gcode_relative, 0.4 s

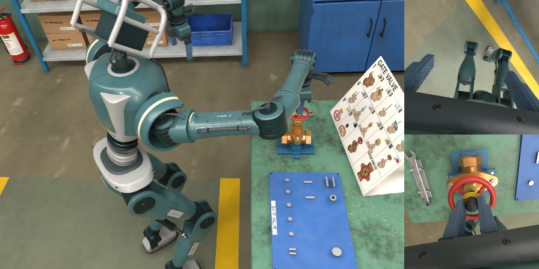R 520 -290 187, 0 0 -100, -49 -87 0, 19. L 313 161 287, 0 0 -100, 0 -100 0, 110. Base. Camera -250 -1054 1196, 31 62 -72, 84 -53 -9

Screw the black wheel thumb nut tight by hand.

T1 G91 G1 X-0.4 Y-0.3 Z0.8 A-0.1 B-0.1 C-46.3 S0.2
